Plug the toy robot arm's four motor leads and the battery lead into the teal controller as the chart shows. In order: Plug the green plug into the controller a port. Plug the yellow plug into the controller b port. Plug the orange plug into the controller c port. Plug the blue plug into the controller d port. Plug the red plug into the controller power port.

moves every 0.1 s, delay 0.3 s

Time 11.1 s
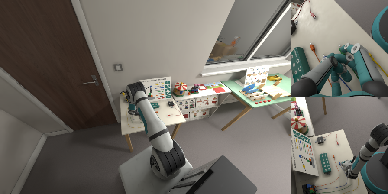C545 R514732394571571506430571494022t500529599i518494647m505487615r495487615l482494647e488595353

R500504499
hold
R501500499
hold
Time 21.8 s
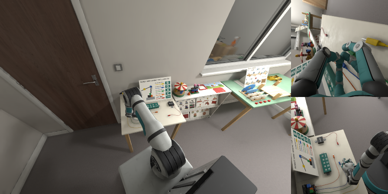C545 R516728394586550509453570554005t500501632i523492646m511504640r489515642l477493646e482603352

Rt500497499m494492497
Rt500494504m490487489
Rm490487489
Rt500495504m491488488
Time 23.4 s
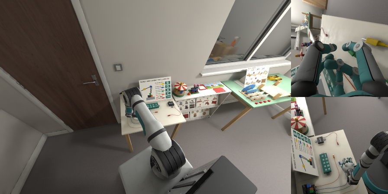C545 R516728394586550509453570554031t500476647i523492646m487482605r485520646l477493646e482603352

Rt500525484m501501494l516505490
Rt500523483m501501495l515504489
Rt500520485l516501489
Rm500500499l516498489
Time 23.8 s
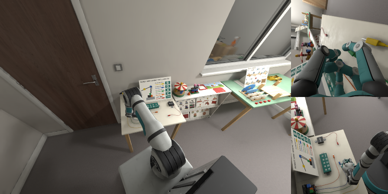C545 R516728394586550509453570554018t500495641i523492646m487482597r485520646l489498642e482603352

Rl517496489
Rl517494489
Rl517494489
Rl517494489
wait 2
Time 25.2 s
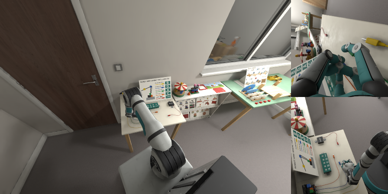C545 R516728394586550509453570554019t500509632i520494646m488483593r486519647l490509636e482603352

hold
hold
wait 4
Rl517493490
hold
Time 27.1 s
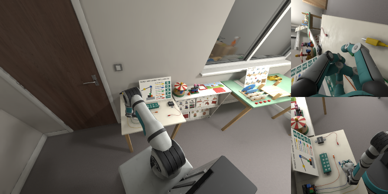C545 R516728394586550509453570554020t500510632i519494646m488483593r487519648l490511635e482603352

Rt500508490l489484509
Rt500505493l492493505
Rt500504494
Rt500504495
hold
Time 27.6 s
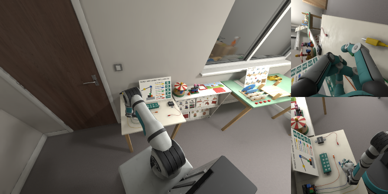C545 R516728394586550509453570554022t500516625i519494646m487483592r488517647l481496644e482603352

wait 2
Rt500504495
hold
Rt500504495
Rt500504495
Rl508502500
Rl514504493
Rt500504496l515505493
Rl515505491
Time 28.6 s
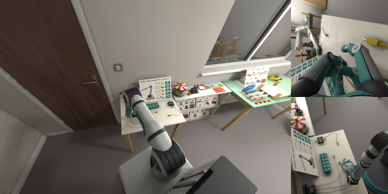C545 R516728394586550509453570554022t500516623i519494646m487483592r488517646l477493646e482603352

Rl512504494
Rl512504494
Rt500504495l511504493
Rt500504495l511503493
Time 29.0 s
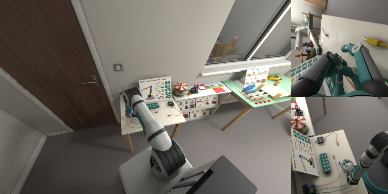C545 R516728394586550509453570554022t500516625i519494646m487483591r488517646l494498639e482603352

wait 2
Rt500511480l511503488
Rl511503489
Rt500511479l510503489
Rt500510482l510501489
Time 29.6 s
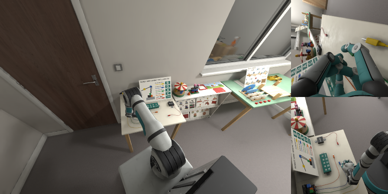C545 R516728394586550509453570554023t500517623i519494646m487483591r488517646l502501636e482603352

hold
Rt500509485
hold
Rt500509485
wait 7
Rl509500492
hold
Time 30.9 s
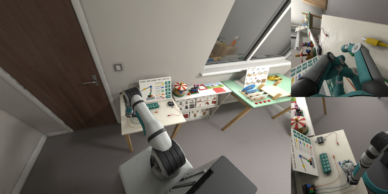C545 R516728394586550509453570554024t500519616i519494646m487484587r488517646l505504631e482603352

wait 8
Rt500488518l490494509
Rt500481521l488493510
Rt500488507l488494508
Rt500487505l488497504
Rt500486505l489497503
Rt500484508l488496504
Rt500483507l487496504
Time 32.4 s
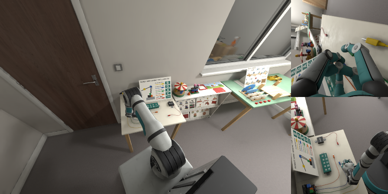C545 R516728394586550509453570554016t500507630i519494646m487483593r488517646l493497641e482603352

Rt500482507l489497503
Rt500481506
Rt500480505
Rt500479504
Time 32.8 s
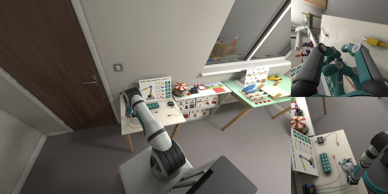C545 R516728394586550509453570554019t500489636i519494646m488483593r488517646l480493645e482603352

Rt500478503
Rt500480501l508502500
Rt500486501l510503499
Rt500491501l517505492
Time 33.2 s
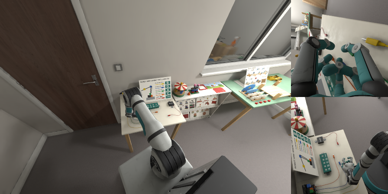C545 R516728394586550509453570554035t500465643i519494646m488483593r488517646l473492646e482603352

Rt500494501l516505491
Rt500495501l516505490
Rl515505489
Rl514504488
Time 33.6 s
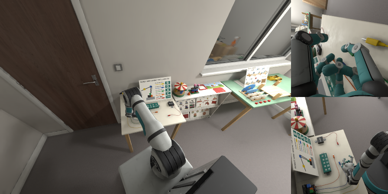C545 R516728394586550509453570554049t500444645i519494646m488483593r488517646l482494645e482603352

Rl513504487
Rl512504487
Rl510504488
Rl508503491
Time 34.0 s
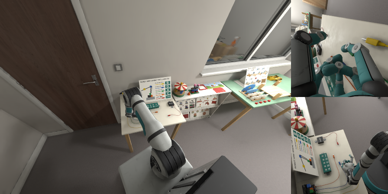C545 R516728394586550509453570554052t500439646i519494646m488483593r488517646l501500631e482603352

hold
hold
R500501499
R500502499
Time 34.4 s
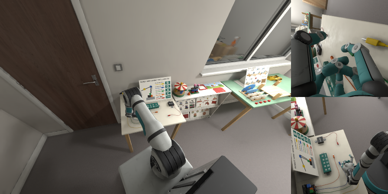C545 R516728394586550509453570554052t500439646i519494646m488483592r488517646l513504619e482603352

R501504500
R502506500
R501507499
R501507500
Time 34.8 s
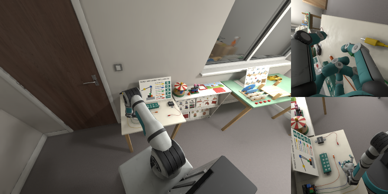C545 R515729394586550509453570554052t500439646i519494646m488483592r488517646l513505619e482604352

R501507500
R501507499
R500506499
R499506500
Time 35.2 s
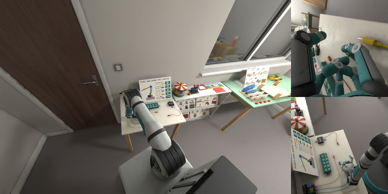C545 R516732394586550509454570554052t500439646i519494646m488483592r488517646l513505619e482607353

R500505500
R501504499
hold
hold
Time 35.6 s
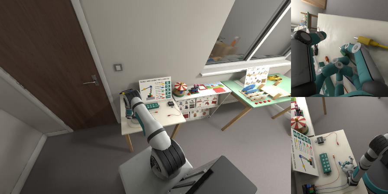C545 R515735394586550509454570554052t500439646i519494646m488483592r488517646l513505619e482610353

R501499500
hold
hold
R501500499
R501500498
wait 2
R500499499
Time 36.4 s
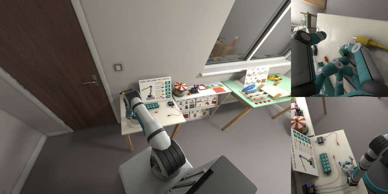C545 R515736394586550509453570554052t500439646i519494646m488483592r488517646l513505619e482611353

hold
hold
hold
Ri498500500r501498500
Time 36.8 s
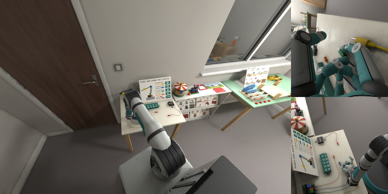C545 R515736393586550509453570554052t500439646i519494646m488483592r488517646l513505619e481611353

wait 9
R501500500
R501501499
hold
R501500499
R501500500
hold
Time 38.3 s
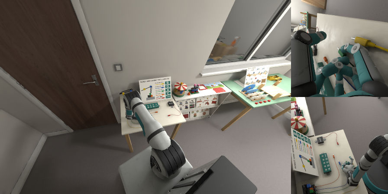C545 R515737393586550509453570554051t500439646i517494646m488483592r489515646l513505619e481611353

R502501500
hold
R501500499
hold
hold
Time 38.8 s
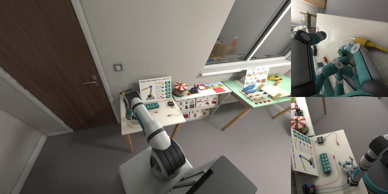C545 R515737393586550509453570554051t500439646i517494646m488482592r489515646l513505619e481612353

hold
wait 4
R501500500500499501500
hold
R501500500500500501500
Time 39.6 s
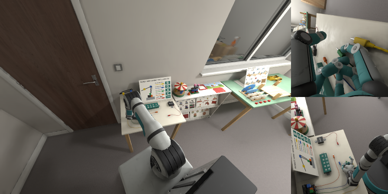C545 R515737393586550509453570554051t500439646i517494646m488482591r489515646l513505619e481612353

R501500499500500502500
Ri500501500r501500500
Rr502501500
Ri502502501r503502501
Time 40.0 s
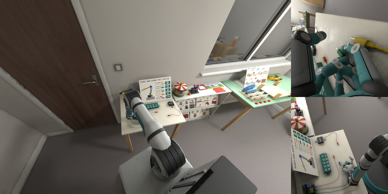C545 R515737394585552510452569554051t500439646i517494646m488482591r489514646l514505619e482611353

Ri502503501
Ri503503501r503503501
Ri503504501r503504501
Ri493505499r507495499
hold
